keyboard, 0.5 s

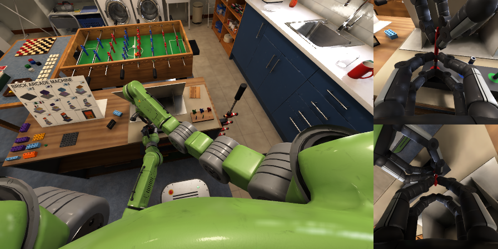R -233 663 404, 0 100 1, -87 0 50, 0, tips 18 -8 146, 18 9 147, -18 6 145, -18 -5 145. L -241 716 378, -29 34 89, 95 0 31, 2, tips 18 9 146, 18 -9 146, -18 -6 145, -18 4 145. Base. Camera 1546, 0 87 49, 100 0 0

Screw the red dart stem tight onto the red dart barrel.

R> d2 s2 e9 x1 L> x2 thumb 1 1 0
